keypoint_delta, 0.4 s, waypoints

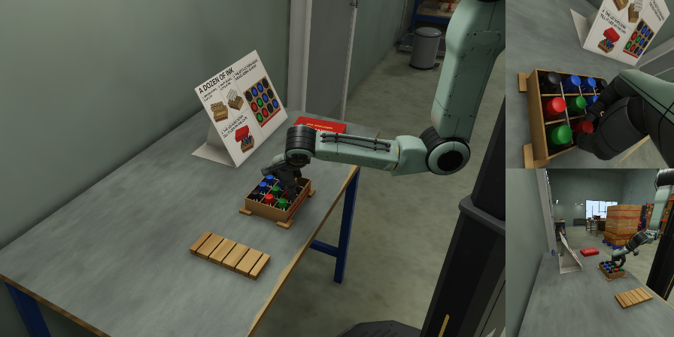R 98 771 1022, 18 98 2, -28 3 96, 9, tips 20 36 148, 22 74 150, 8 54 76, -13 52 67. Base. Camera 842, -1 56 83, 100 1 0

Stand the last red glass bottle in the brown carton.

R500500500501500496499500504t499498500i500502500m500499500r500499500 B499500500
